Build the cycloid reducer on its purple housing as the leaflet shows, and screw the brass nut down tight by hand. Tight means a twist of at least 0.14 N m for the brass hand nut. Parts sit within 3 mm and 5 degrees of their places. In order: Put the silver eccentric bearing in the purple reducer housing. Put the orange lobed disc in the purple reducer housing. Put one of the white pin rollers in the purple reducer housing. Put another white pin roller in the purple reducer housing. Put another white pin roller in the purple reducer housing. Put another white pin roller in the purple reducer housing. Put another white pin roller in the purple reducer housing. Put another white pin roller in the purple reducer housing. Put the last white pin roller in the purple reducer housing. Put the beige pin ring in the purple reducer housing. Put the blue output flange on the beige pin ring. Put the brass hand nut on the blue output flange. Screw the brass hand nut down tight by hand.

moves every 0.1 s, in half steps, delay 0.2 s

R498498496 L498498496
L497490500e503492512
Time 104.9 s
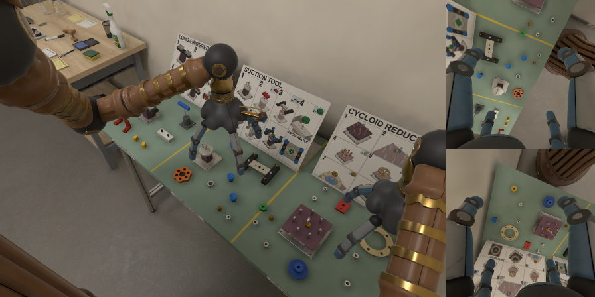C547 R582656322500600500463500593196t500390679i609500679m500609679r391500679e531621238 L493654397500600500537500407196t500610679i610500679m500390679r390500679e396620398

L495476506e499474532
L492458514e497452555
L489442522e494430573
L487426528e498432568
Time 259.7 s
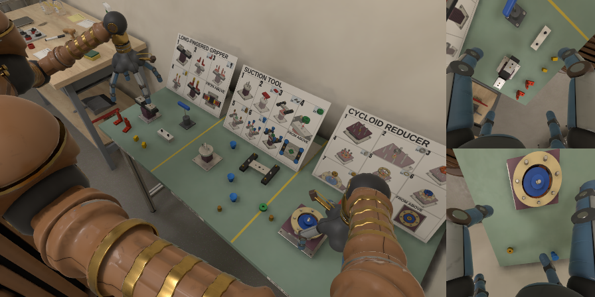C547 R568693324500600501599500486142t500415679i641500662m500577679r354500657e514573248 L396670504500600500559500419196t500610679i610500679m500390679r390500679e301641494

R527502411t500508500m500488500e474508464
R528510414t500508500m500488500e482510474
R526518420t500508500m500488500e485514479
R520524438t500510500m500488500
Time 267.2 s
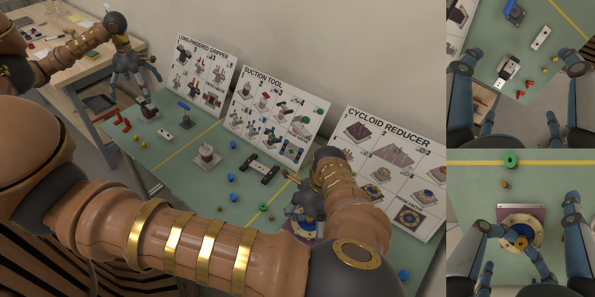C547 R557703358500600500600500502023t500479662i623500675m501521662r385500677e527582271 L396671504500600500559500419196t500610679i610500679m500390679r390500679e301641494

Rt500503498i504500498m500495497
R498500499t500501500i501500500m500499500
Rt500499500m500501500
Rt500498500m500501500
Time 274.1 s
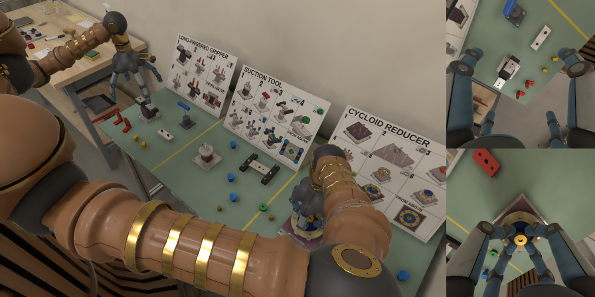C547 R557700358501600500435501424032t500473678i524500678m500524678r476500678e527582270 L396671504500600500559500419196t500610679i610500679m500390679r390500679e301641494

R498502499t500502501i503500501m500503501r497500501
R498500499t500505500i503500500r497500500
R500498500500518500500t500505500m500503500
R498498499500554500500t500502500
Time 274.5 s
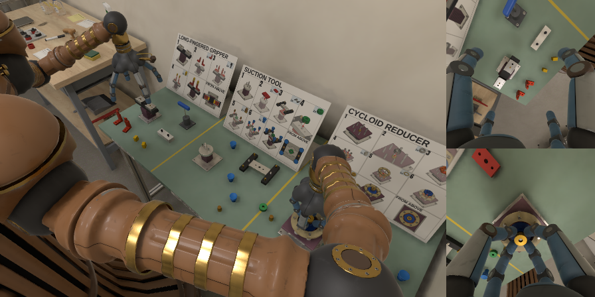C547 R557701358501600500435501424028t500477679i525500679m500524679r476500679e527582270 L396671504500600500559500419196t500610679i610500679m500390679r390500679e301641494

R498498499500582500500t500502498i494500498m500494498r506500498e502506504
R500498497500592500500t500507495i486500494m500486494r514500494e503500507
R500498497500592500500t500513492i480500489m500480489r520500489
R498498499500592500500t500513493i481501490m499480489r519500490e502506504
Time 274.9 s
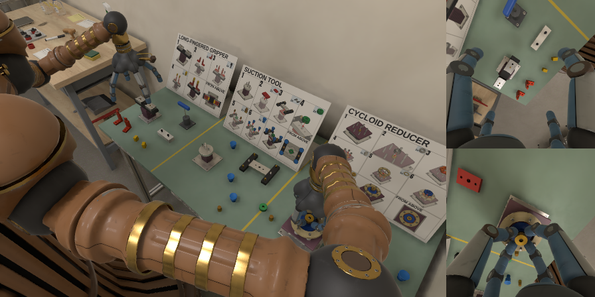C547 R557701358501600499405501470024t500479678i522500678m501522678r479500678e527582270 L396671504500600500559500419196t500610679i610500679m500390679r390500679e301641494

R498498499500592500500t500513493r518499490
R498498499500592500500i483501490e503502507
R497498498500592500500
R498498499498592499500i483502490
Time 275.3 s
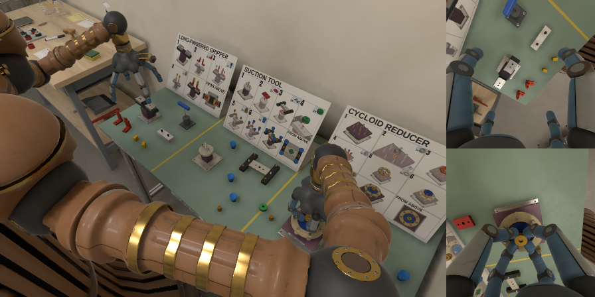C547 R557701358500600499408501539022t500480678i521499677m501521677r480501677e527583270 L396671504500600500559500419196t500610679i610500679m500390679r390500679e301641494

R498498499500592500500e502506504
R497496500500592500500
R497498500500592500500e502506504
R498498499500592500500m497482489r517498490
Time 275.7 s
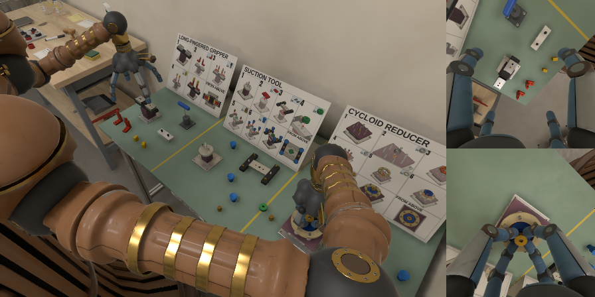C547 R557701358500600499457501590022t500480678i521499677m501521677r480501677e527584269 L396670504500600500559500419196t500610679i610500679m500390679r390500679e301641494

R498498499500592500500e500504500
R498498499500592500500
R498496499500592500500e500504500
R498496499500592500500
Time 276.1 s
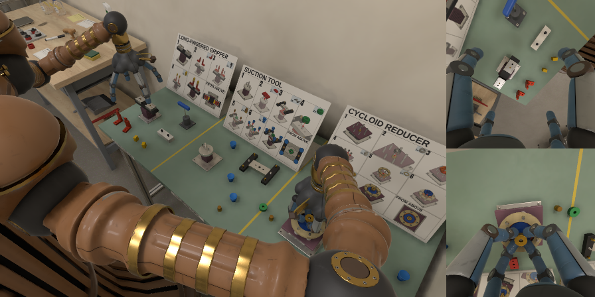C547 R557701358499600499526501596022t500480678i521499677m501521677r480500677e526585269 L396671504500600500559500419196t500610679i610500679m500390679r390500679e301642494

R498496499500592500500e502502504
R498496499500592500500
R498496499501592498500e500504500
R498496499501592498500
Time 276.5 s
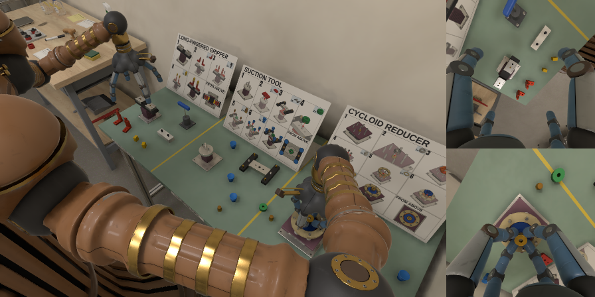C547 R557701357498600499583502556022t500480678i521499677m501521677r480500677e526586268 L396670504500600500559500419196t500610679i610500679m500390679r390500679e301641494

R498496499500592500500e500506500
R498496499500592500500e500500500
R498496499501592498500
R498496499501592498500e500502500
